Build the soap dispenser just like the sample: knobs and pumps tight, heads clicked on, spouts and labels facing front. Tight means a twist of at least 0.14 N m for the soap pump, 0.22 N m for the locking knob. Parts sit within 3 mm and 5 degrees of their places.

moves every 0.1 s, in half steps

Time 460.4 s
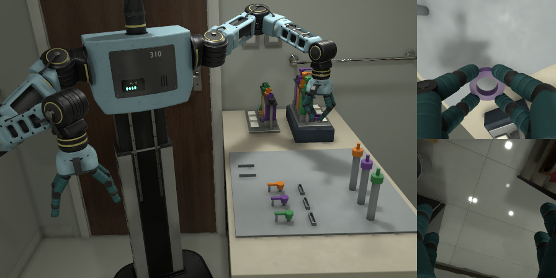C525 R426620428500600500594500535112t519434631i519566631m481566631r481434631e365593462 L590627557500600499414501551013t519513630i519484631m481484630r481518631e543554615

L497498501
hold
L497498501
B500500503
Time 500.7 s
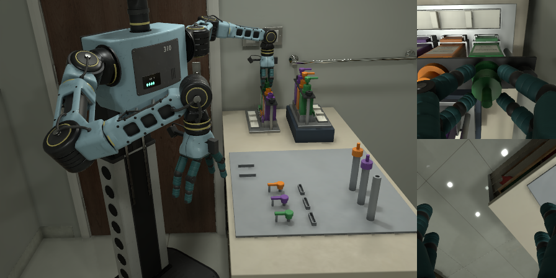C525 R490620442500600500563500578112t519434631i519566631m481566631r481434631e420593440 L565638693499600501495499600022t518519631i519481631m481481631r481519631e496567663

L497498501500364500500
L497498501500364500500
L498498499500364500500e500502500
L496498499500364500500
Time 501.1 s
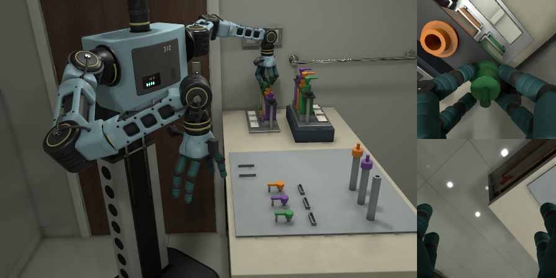C525 R491620442500600500563500578112t519434631i519566631m481566631r481434631e420593440 L565638693499600500425499566022t518519631i519481631m481481631r481519631e496566663

L496498499501362498500
L496498499501362498500
L496498499500362500500
L496498499500362500500
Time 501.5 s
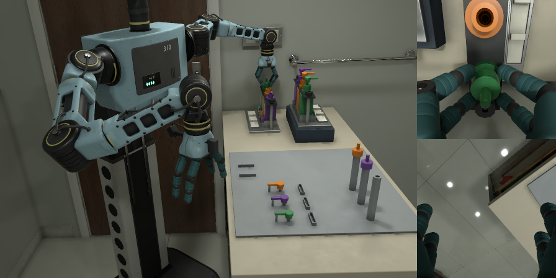C525 R490620442500600500563500578112t519434631i519566631m481566631r481434631e419593440 L565638693499600500400499492022t518519631i519481631m481481631r481519631e496566663

L498498499500364500500
L497498501500364500500
L498498499501364498500
L496498499501362498500
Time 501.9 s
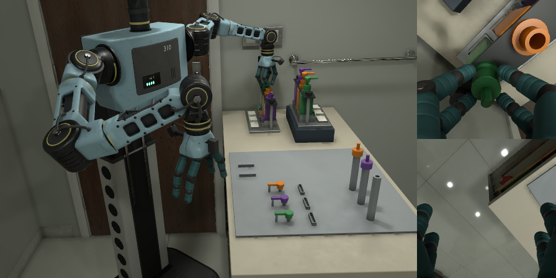C525 R491620442500600500563500578112t519434631i519566631m481566631r481434631e419593440 L565638693499600499437499423022t518519631i519481631m481481631r481519631e497564663

L496498500501362498500
L496498500500362500500
L498500499500362500500
L498500499500362500500e503496499
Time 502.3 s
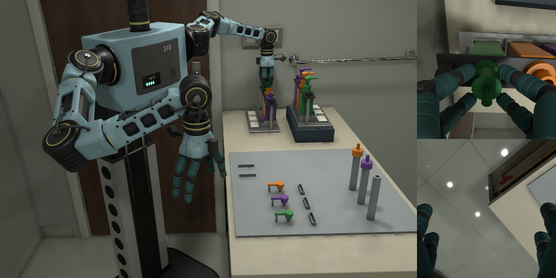C525 R490620442500600500563500578112t519434631i519566631m481566631r481434631e419593440 L565638693500600499512499401022t518519631i519481631m481481631r481519631e497563663

L498498499500364500500e501496498
L496498500500364500500e500496500
L498498499500364500500
L498498499500372500500
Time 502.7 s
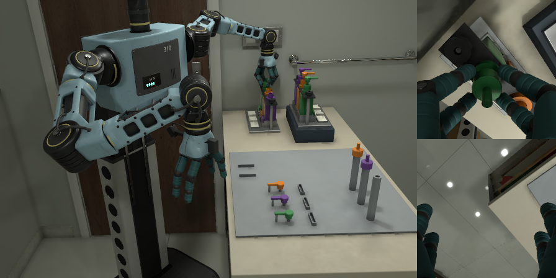C525 R490620442500600500563500578112t519434631i519566631m481566631r481434631e420593440 L564638693500600500580499440022t518519631i519481631m481481631r481519631e497562663

L498498499500388500500
L498498499502420501500
L496498500
hold
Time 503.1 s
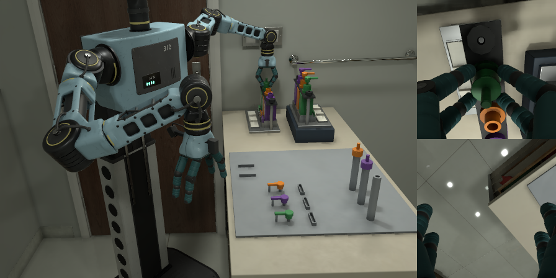C525 R491620442500600500563500578112t519434631i519566631m481566631r481434631e419593440 L565638693500600500599500488022t518519631i519481631m481481631r481519631e498560663

L496498500501496498500
hold
hold
hold
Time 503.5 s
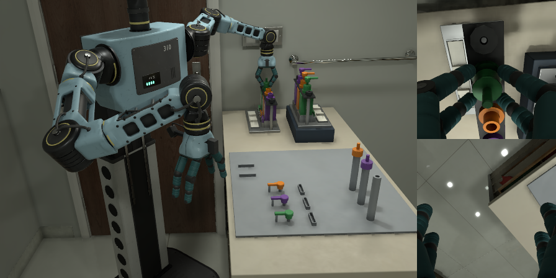C525 R490620442500600500563500578112t519434631i519566631m481566631r481434631e419593440 L564638693501600501599499490022t518519631i519481631m481481631r481519631e498560663

Lt500495500i500505500m500504500r500495500
hold
Li500505500r500495500
Lt500495500i500505500m500504500r500495500
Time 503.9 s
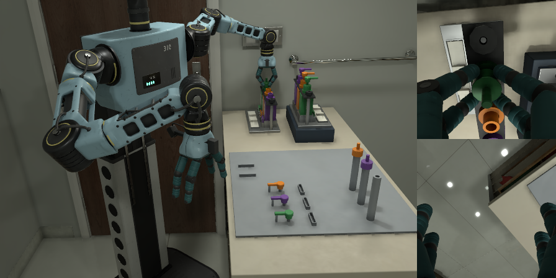C525 R490620442500600500563500578112t519434631i519566631m481566631r481434631e419593440 L565638693501600501599499490013t518515631i519485631m481484631r481515631e498560663

Lt500495500i500505500m500504500r500495500
Lt500501500i500501500r500499500
Lt500499499i500502499m500501500r500498499
Lt500494498i500509497m500506498r500492497
L498500499t500490497i500513495m500510496r500487495
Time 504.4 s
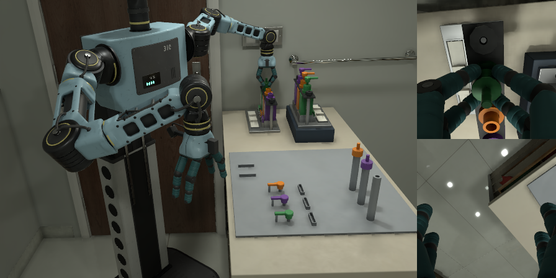C525 R490620442500600500563500578112t519434631i519566631m481566631r481434631e419593440 L565638693501600501599499490009t519512631i519487631m481487631r481513631e498560663

hold
L496502499t500493497i500512495m500510496
hold
Li500512495r500489495
Lt500492497i500514494m500511495r500487494
L497500501500506500500t500491496i500515493m500513494r500486493
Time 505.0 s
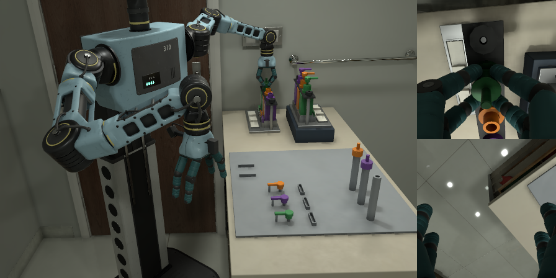C525 R490620442500600500563500578112t519434631i519566631m481566631r481434631e419593440 L565639693501600501599499490007t519511630i519488631m481488630r481512631e498560663

L497500501500522500500i500516493m500514494r500485493
L497500501500544500500
L496500500500566500500t499493497i500514494m500511496r500487495
L496500499500586500500t499495498i500511495m500507497r500491496
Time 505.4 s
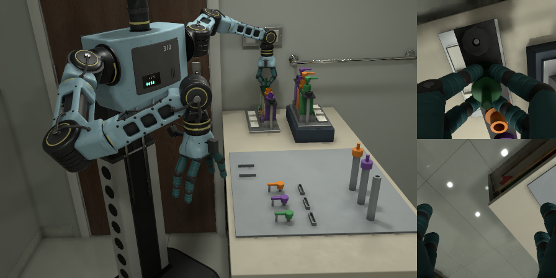C525 R490620442500600500563500578112t519434631i519566631m481566631r481434631e419593440 L565639693501600501597499474005t519510630i519489631m481490630r481511630e498561663

L498498499500604500500t499494498i500512495m500508497r500489496
L498500499500616500500t499493498i500514494m500510496r500487495
L497500501500622500500t499492497i500516493m500512495r500486494
L496500499500626500500
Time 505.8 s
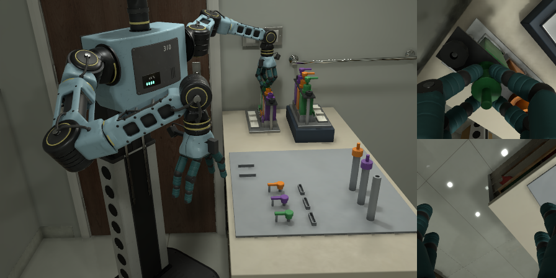C525 R490620442500600500563500578112t519434631i519566631m481566631r481434631e419593440 L565639693501600500558500418005t519510630i519489631m481489630r481510630e497562663

L496500499500626500500
L496500499500626500500
L497498501500626500500
L497500501500626500500
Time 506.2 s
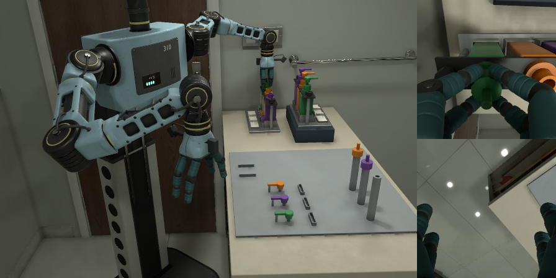C525 R490620442500600500563500578112t519434631i519566631m481566631r481434631e419593440 L565639693501600500488500401005t519510630i519489631m481490630r481510630e497563663

L497500501499626502500
L496500499499626502500
L496500499500626500500
L496498499498626499500
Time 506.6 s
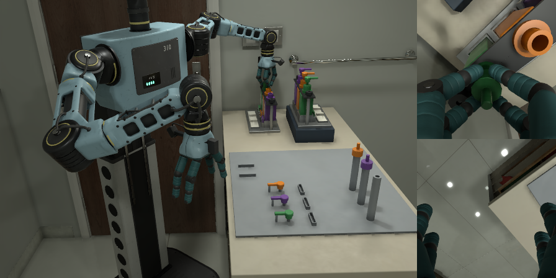C525 R491620442500600500563500578112t519434631i519566631m481566631r481434631e419593440 L565639693500600500424499435005t519510630i519489631m481490630r481510630e497564663

L496500499500626500500
L497500501500626500500
L496500499500626500500
L496498499500626500500
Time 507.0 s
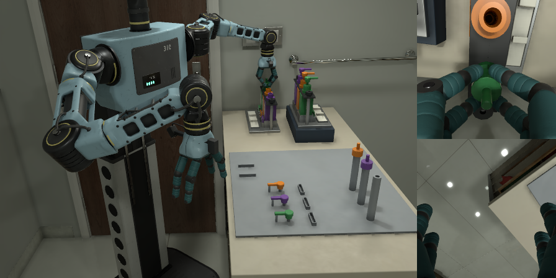C525 R490620442500600500563500578112t519434631i519566631m481566631r481434631e419593440 L565639693500600500400500502005t519510630i519489631m481490630r481510630e497565663

L496498499500626500500
L497500501500626500500
L497500501500626500500
L496500499500626500500
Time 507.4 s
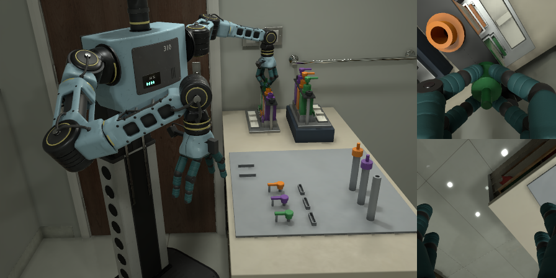C525 R490620442500600500563500578112t519434631i519566631m481566631r481434631e419593440 L565639693499600500422500562005t519510630i519489631m481490630r481510630e497566663

L496500499500626500500
L496500499500624500500
L496500499500624500500
L496500499500626500500
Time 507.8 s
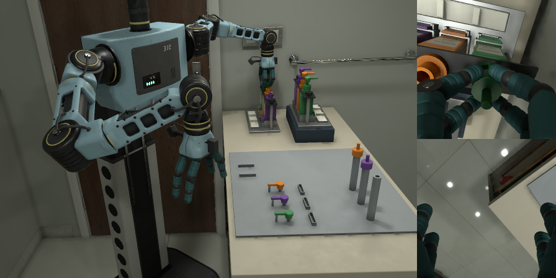C525 R490620442500600500563500578112t519434631i519566631m481566631r481434631e419593440 L565639693499600500492500600005t519510630i519489631m481490630r481510630e496566663

L497500501500626500500i501516493m501511495r501486494
L497500501500620500500i501516493m501511495r501486494
L497500501501600498500i501516493m501511495r501486494
L496498499501574498500i501516493m501511495r501486494
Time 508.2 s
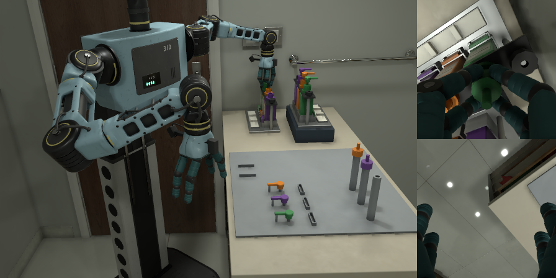C525 R490620442500600500563500578112t519434631i519566631m481566631r481434631e419593440 L565639693500600501558500582005t519510630i519489631m481490630r481510630e496567663

L496498499501542498500i501516493m501511495r501486494
Li501515493m501510495r501487494
Lt498496498i502511495m502507497r502491496
Li502511495m502507497r502491496
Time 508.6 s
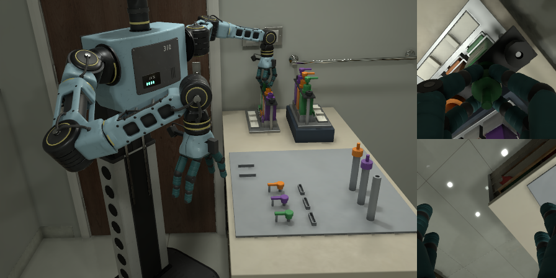C525 R490620442500600500563500578112t519434631i519566631m481566631r481434631e419593440 L565639693500600501572499569005t519510630i519489631m481490630r481511630e496567663

Li502511495m502507497r502491496
Li502509496m502506497r502491496
Lt500498499i501504498m501503499r501496498
Lt500501500i500499500m500499500r500501500
Lt500503500i500498500m500498500r500503500
Lt500504500i500496500m500495500r500504500
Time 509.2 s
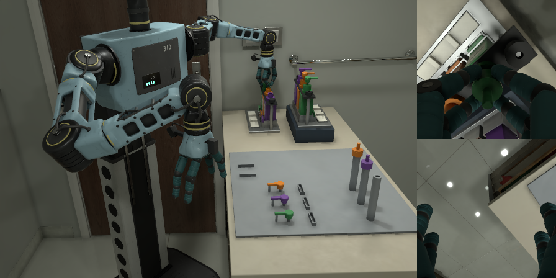C525 R490620442500600500563500578112t519434631i519566631m481566631r481434631e419593440 L565639693500600501572499570009t519513630i519487631m481488630r481513631e496567663

Lt500506500i500493500m500493500r500506500
Lt499506501i500492500m500492501r500507500
Lt499505501m500495501r500507501
Lt500502500i500498500m500498501r500503500
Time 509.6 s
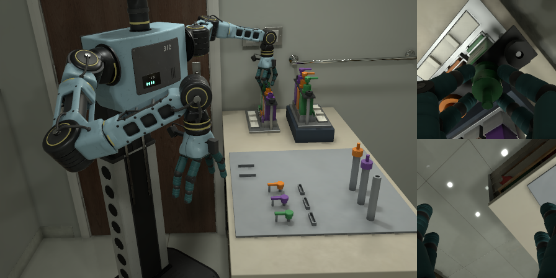C525 R491620442500600500563500578112t519434631i519566631m481566631r481434631e419593440 L565639693500600501572499570023t518519631i519480631m481481631r481520631e496567663

L496494500500490500500r500500501
L496492500500474500500t500499500i500501500r500499500
L497490501500450500500
L498494499500428500500
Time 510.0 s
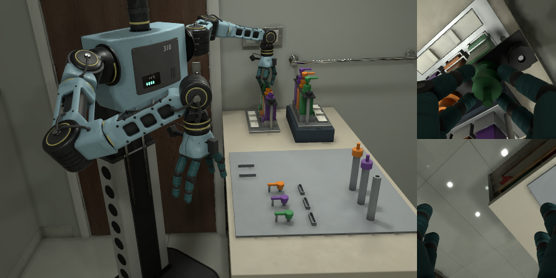C525 R490620442500600500563500578112t519434631i519566631m481566631r481434631e419593440 L565638693500600501558499581022t519519631i519481631m481481631r481520631e495567663

L498496499500412500500
L497498501500402500500
L497498501500390500500
L496498500500378500500
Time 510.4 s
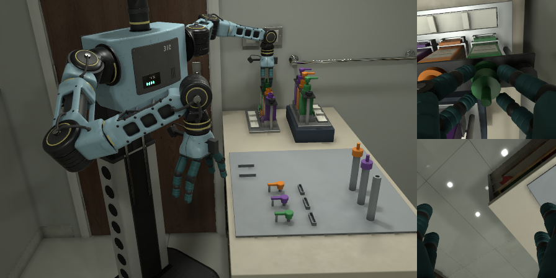C525 R491620442500600500563500578112t519434631i519566631m481566631r481434631e419593440 L565638693499600501503499600022t518519631i519481631m481481631r481519631e496566663

L496498499500368500500
L498498499500362500500
L498498499500360500500
L498498499500360500500
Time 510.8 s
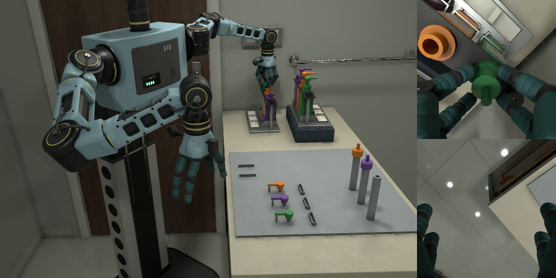C525 R490620442500600500563500578112t519434631i519566631m481566631r481434631e419593440 L565638693499600500430499572022t518519631i519481631m481481631r481519631e497564663

L496498499500360500500
L496498500501360498500e500498500
L496498500501360498500e497500501
L497498501501360498500
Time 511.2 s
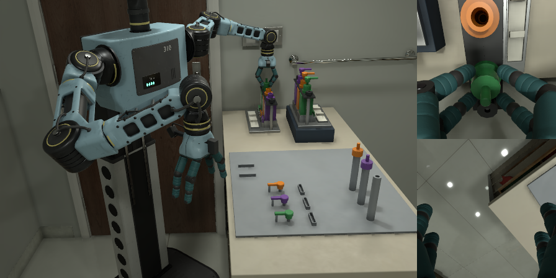C525 R490620442500600500563500578112t519434631i519566631m481566631r481434631e419593440 L565638693499600500400499498022t518519631i519481631m481481631r481519631e497564663

L498496499498360499500
L496500499500362500500
L496498499500362500500
L496498499501360498500
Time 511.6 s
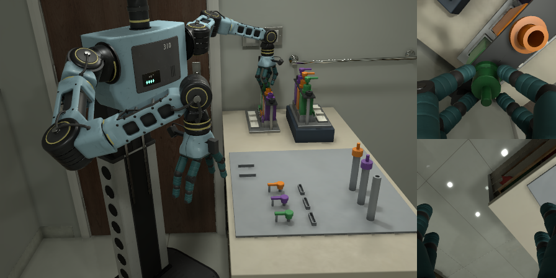C525 R491620442500600500563500578112t519434631i519566631m481566631r481434631e419592440 L565638693499600499433499426022t518519631i519481631m481481631r481519631e498562663

L496498499501360498500
L496498499500360500500
L498498499500360500500
L498498499500360500500
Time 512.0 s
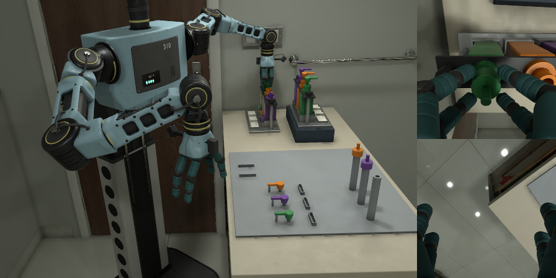C525 R490620442500600500563500578112t519434631i519566631m481566631r481434631e419592440 L565638693500600499509499400022t518519631i519481631m481481631r481519631e498560663

L496498499500360500500
L496498499500362500500
L496498499501362498500
L497498501500362500500
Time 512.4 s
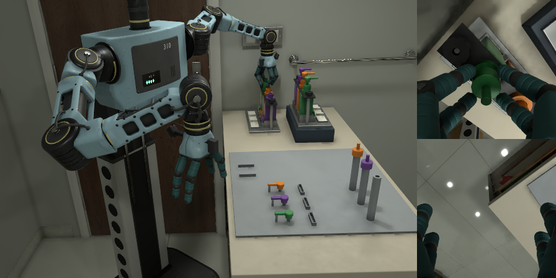C525 R490620442500600500563500578112t519434631i519566631m481566631r481434631e419592440 L565638693501600500572499430022t518519631i519481631m481481631r481519631e499558663

L497498501500370500500
L497498501500386500500
L496498499500420500500
L496498499500456500500
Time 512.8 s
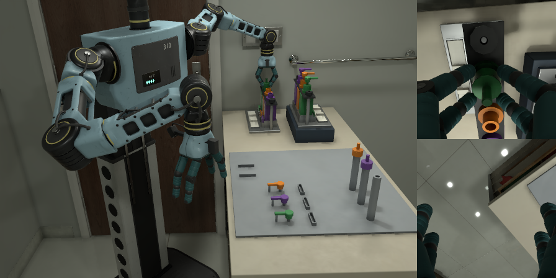C525 R491620442500600500563500578112t519434631i519566631m481566631r481434631e419592440 L565638693501600500600499494022t518519631i519481631m481481631r481519631e500556662

hold
hold
hold
Lt500498500i500501500m500502500r500498500
Lt500495500i500504500m500505500r500495500
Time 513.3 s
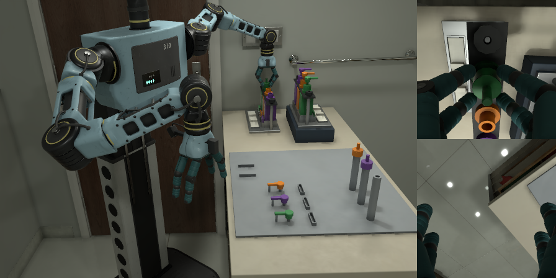C525 R491620442500600500563500578112t519434631i519566631m481566631r481434631e419592440 L565638693500600500600500498021t518518631i519481631m481482631r481519631e500556662

hold
Lt500495500i500504500m500505500r500495500
Lt500501500i500504500m500505500r500495500
Lt500501500i500504500m500505500r500495500
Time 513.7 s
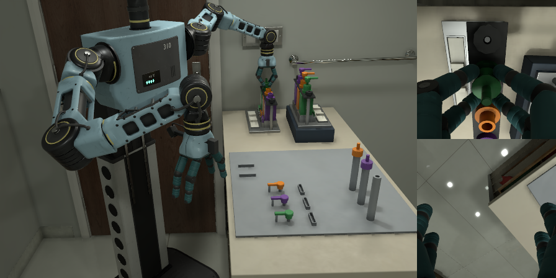C525 R490620442500600500563500578112t519434631i519566631m481566631r481434631e419592440 L565638693501600500600499498014t518515631i519485631m481486631r481514631e500556662

Li500504500m500499500r500495500
Lt500497499i500501500m500502499r500497499
Lt500492497i500507497m500508496r500492496
Lt500489496i500513494m500515494r500486493
Lt500492497i500511495m500512495r500489495
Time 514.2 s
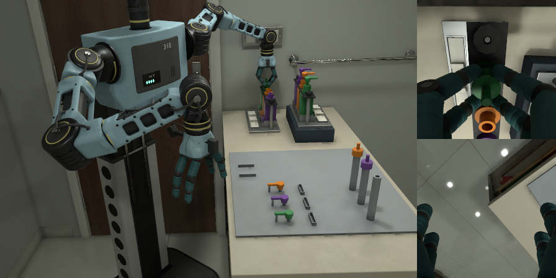C525 R491620442500600500563500578112t519434631i519566631m481566631r481434631e419592440 L565638693501600500600499498010t519513630i519487630m481490630r481510630e500556662

Lt500494498m500510496r500491496
Lm500508497
L496498499500506500500
L496498499500522500500
L498498499500544500500
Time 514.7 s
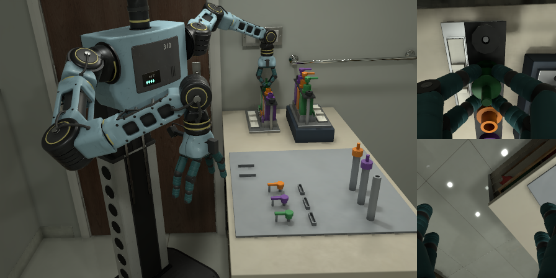C525 R490620442500600500563500578112t519434631i519566631m481566631r481434631e419592440 L565639693500600500600500491010t519513630i519487630m481490630r481510630e500556662

L497498501500570500500
L497500501500590500500
L496500500500608500500t500493498i500512495m500509496r500490496
L496500499501620498500t500492497i500513494m500511495r500489495
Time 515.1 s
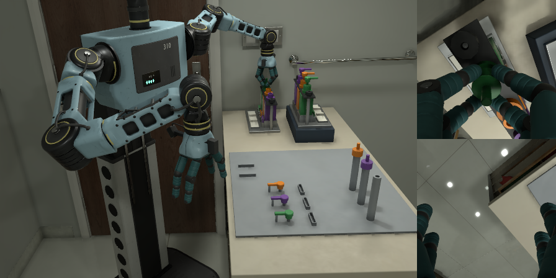C525 R490620442500600500563500578112t519434631i519566631m481566631r481434631e419592440 L565639693500600500581500442009t519513630i519487630m481490630r481510630e500557662

L496500499501626498500t499491496i500515493m500512494r500487494
L497500501500630500500m500512495
L497500501500630500500t499492497
L498500499500630500500
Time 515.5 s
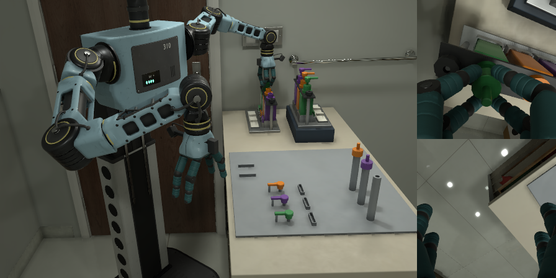C525 R490620442500600500563500578112t519434631i519566631m481566631r481434631e419592440 L565639693500600500520499402009t519512630i519487630m481491630r481510630e499559663

L498500499500630500500
L498500499500630500500
L498500499500630500500
L496498499500630500500
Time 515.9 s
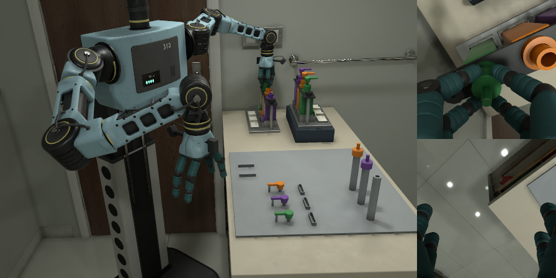C525 R490620442500600500563500578112t519434631i519566631m481566631r481434631e419592440 L565639693500600500447500415009t519512630i519487630m481491630r481510630e498561663

L496498499500630500500
L496500499500630500500
L498500499500630500500
L496498499500630500500
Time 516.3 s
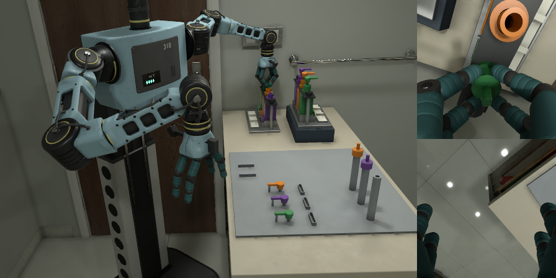C525 R490620442500600500563500578112t519434631i519566631m481566631r481434631e419592440 L565639693500600500403500475009t519512630i519487630m481491630r481509630e498562663

L496498499500630500500
L496500499500630500500
L496500499500630500500
L496500499499630502500
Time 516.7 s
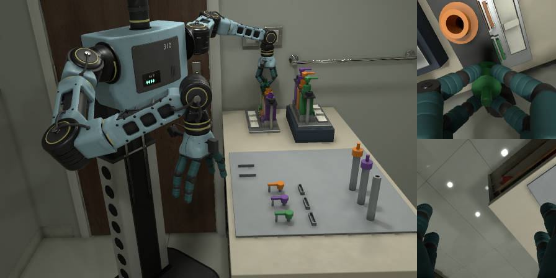C525 R490620442500600500563500578112t519434631i519566631m481566631r481434631e419592440 L565639693500600500413500549008t519512630i519487630m481491630r481509630e497563663

L496498499499630502500
L496498499500630500500
L496500499500630500500
L496500499500630500500i501516493m501510496r501488495
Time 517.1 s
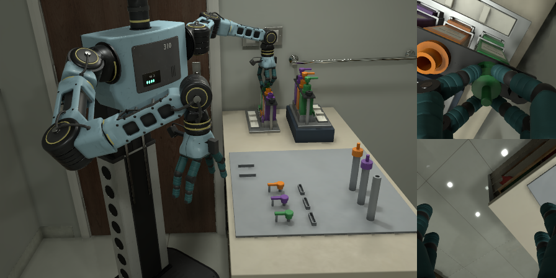C525 R491620442500600500563500578112t519434631i519566631m481566631r481434631e419592440 L565639693499600500471499596009t519512630i519488630m481491630r481510630e497564663

L496500499500630500500
L496500500500628500500
L496498500500628500500
L496500500500622500500
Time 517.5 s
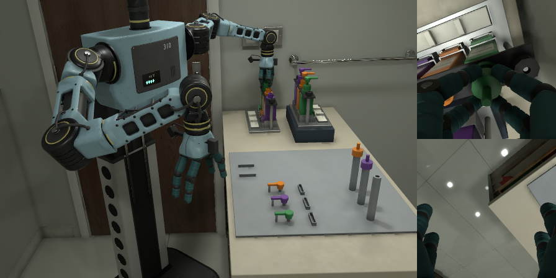C525 R490620442500600500563500578112t519434631i519566631m481566631r481434631e419592440 L565639693500600501544500590009t519512630i519488630m481491630r481509630e497565663

L496500499500604500500
L496500499500576500500
L496498500500544500500
hold
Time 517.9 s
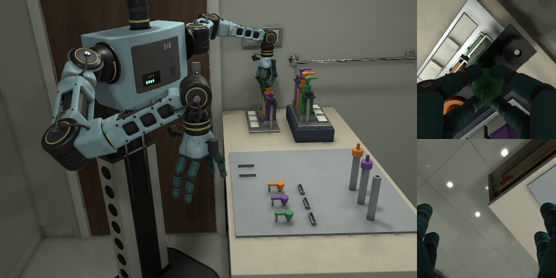C525 R490620442500600500563500578112t519434631i519566631m481566631r481434631e419592440 L565639693500600501577500564009t519512630i519488630m481491630r481509630e496565663

Li501514493m501509496r501489495
Lt499495498i501510495m501505498r501493497
Li501511495m501505498r501493497
Li501510495m501505498r501494497
Lt500498499i500505498m500502499r500497499
Lt501500500i500499500m500500499r500500499
Lt500502500i500498500m500498500r500502500
Lt500504500i500496500m500496500r500504500
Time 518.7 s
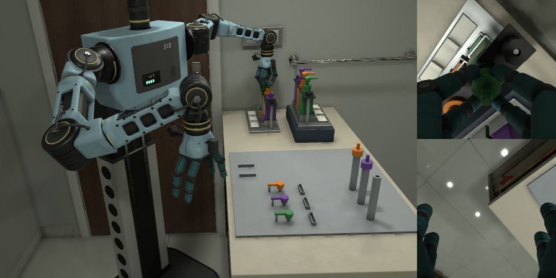C525 R490620442500600500563500578112t519434631i519566631m481566631r481434631e419592440 L565639693500600501578500563012t520514630i519485630m481490630r481511630e496565663

hold
hold
Lm500497500
Li500501500
